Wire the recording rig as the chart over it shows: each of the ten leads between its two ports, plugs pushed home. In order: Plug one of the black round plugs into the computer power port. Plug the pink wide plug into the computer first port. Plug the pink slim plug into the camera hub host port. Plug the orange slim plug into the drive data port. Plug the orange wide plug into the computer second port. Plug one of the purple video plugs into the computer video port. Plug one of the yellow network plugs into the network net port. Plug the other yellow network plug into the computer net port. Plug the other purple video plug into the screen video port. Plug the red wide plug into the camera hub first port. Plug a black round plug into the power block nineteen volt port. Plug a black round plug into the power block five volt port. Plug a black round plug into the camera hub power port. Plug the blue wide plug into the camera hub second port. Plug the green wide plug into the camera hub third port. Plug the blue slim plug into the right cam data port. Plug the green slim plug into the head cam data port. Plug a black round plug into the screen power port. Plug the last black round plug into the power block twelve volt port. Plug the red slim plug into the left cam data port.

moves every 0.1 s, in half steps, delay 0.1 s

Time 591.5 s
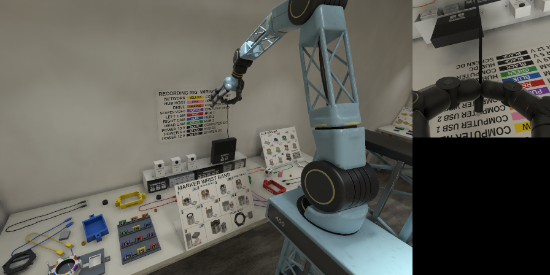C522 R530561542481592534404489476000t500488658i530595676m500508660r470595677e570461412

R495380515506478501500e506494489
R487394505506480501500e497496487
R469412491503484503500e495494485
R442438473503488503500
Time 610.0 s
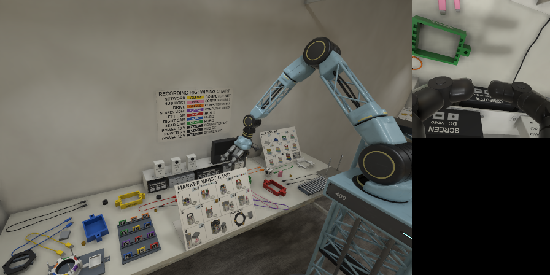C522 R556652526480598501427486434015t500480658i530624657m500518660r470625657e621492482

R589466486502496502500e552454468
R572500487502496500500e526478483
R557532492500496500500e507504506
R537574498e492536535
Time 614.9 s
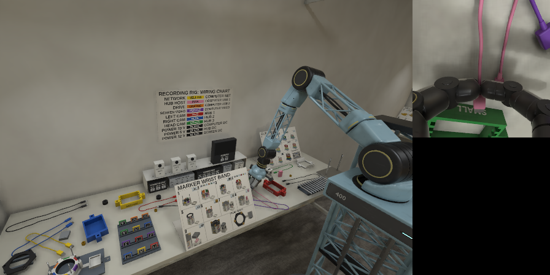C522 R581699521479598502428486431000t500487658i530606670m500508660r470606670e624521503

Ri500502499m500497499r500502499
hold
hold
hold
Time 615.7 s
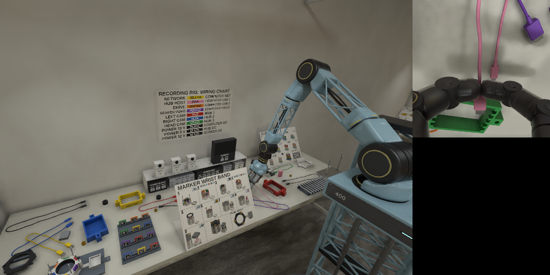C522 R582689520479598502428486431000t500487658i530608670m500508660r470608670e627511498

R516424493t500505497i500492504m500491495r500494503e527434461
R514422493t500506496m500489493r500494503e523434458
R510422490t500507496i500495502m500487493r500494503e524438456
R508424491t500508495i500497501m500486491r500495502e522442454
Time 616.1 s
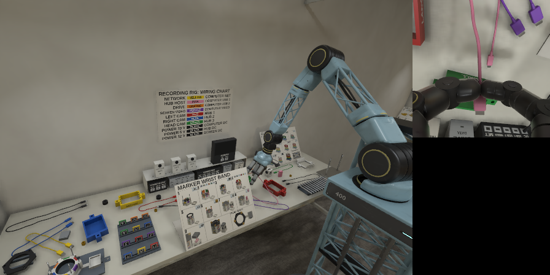C522 R585672519480598502428486432000t500487658i530598675m500508660r470600674e633497490

R506426489498498500500t500509494i500498501m500485490
R503424488r500498501
R504424489e508444442
R504424493e497444436
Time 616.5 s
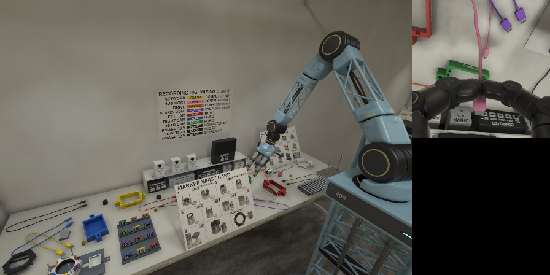C522 R587658517480598502429486431000t500487658i530595676m500508660r470595676e638484479

R501422494e492448431
R501422494e489450428
R497422493e483454427
R493422494e477458428
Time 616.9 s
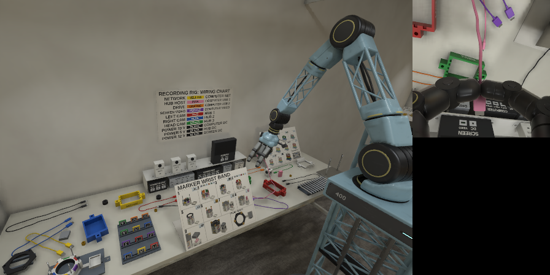C522 R587641515479598501429486431000t500487658i530595676m500508660r470595676e637473464

R488424497e478462432
R486424499498500498500e491468439
R486424499e501474445
R485424501
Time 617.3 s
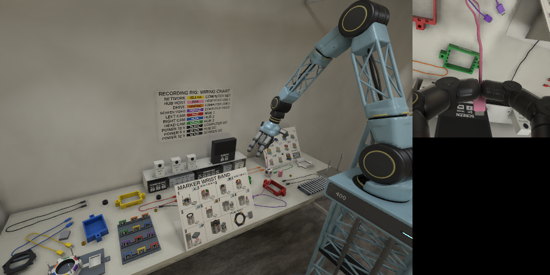C522 R585622514480598501429486431000t500487658i530595676m500508660r470595676e633464449

R482426500
R479426502
R477424503
R475424501498498500500
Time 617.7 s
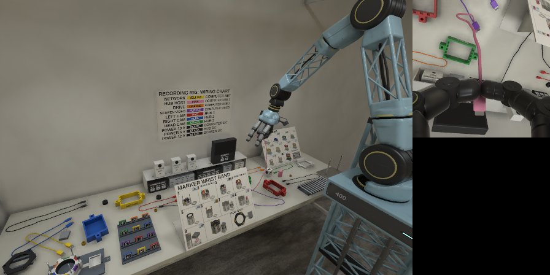C522 R581606514480598501429486431000t500487658i530595676m500508660r470595676e635459439

R473426500
R471428502
R471430502
R473434502
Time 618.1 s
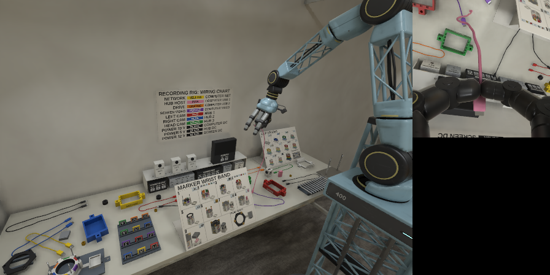C522 R576590514480598500429486431000t500487658i530595676m500508660r470595676e636456431

R484458501
R494486501
Rt500508496i500499500m500487492r500499500
Rt500505497i500498501m500491495
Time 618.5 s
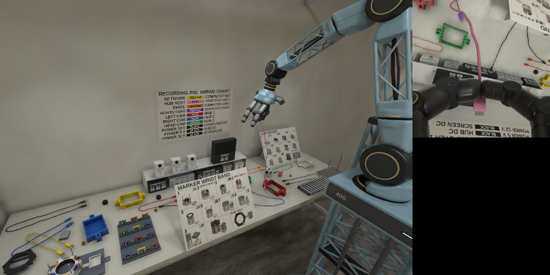C522 R572581514480598500429486431000t500487658i530595676m500508660r470595676e637455428

Rt500504498m500493496
Ri500500501
Ri500501500
hold
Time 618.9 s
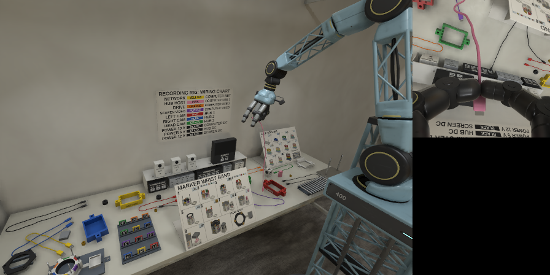C522 R572581515480598500429486431000t500487658i530594677m500508660r470594676e637455428

hold
hold
hold
hold
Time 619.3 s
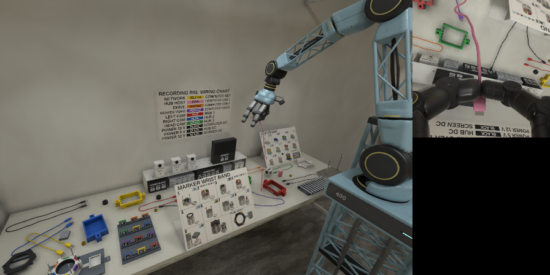C522 R572581515480598500429486431000t500487658i530595677m500508660r470594676e637455428

hold
hold
hold
hold
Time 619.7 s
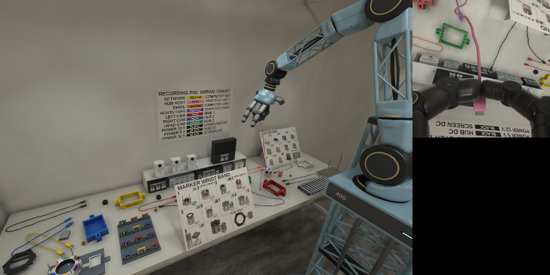C522 R572581515480598500429486431000t500487658i530595677m500508660r470594676e637455428

hold
hold
hold
hold
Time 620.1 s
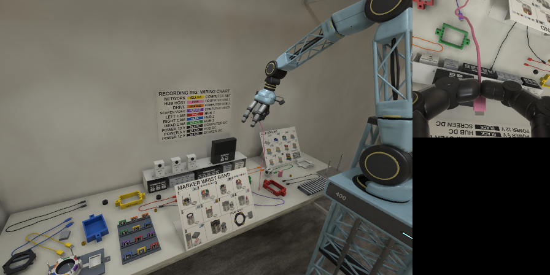C522 R572581515480598500429486431000t500487658i530595677m500508660r470594676e637455428

hold
hold
hold
hold
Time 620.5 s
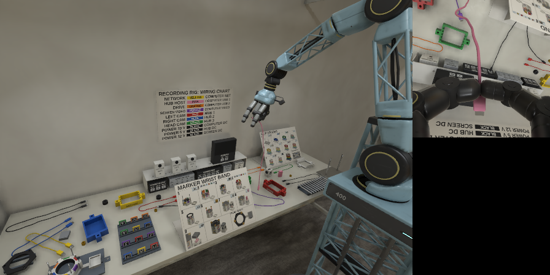C522 R572581515480598500429486431000t500487658i530595677m500508660r470594676e637455428

hold
hold
hold
hold
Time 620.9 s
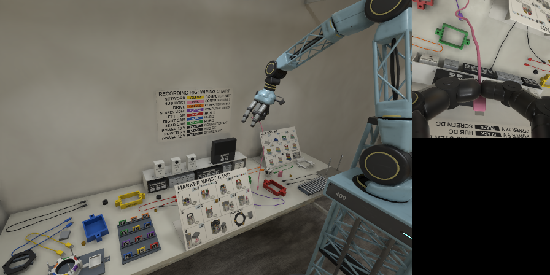C522 R572581515480598500429486431000t500487658i530595677m500508660r470594676e637455428

hold
hold
hold
hold
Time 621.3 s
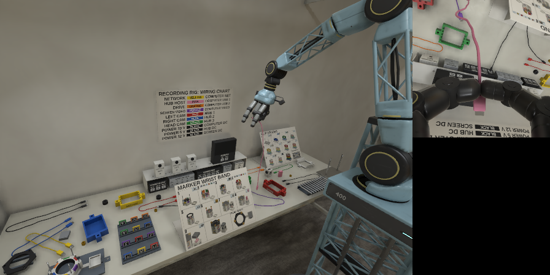C522 R572581515480598500429486431000t500487658i530595677m500508660r470594676e637455428

hold
hold
hold
hold
